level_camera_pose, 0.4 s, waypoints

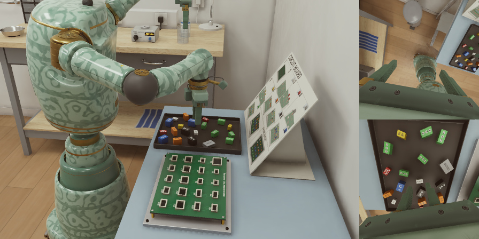R 63 582 1078, -1 100 0, 15 0 -99, 33. L 27 337 1475, 0 100 0, -4 0 -100, 110. Base. Camera 654, 0 48 88, 100 0 0
R516645519499600500515500401033 L507584619500600500496500400110 B500500500

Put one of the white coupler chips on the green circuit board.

R515658519499600500508500400033
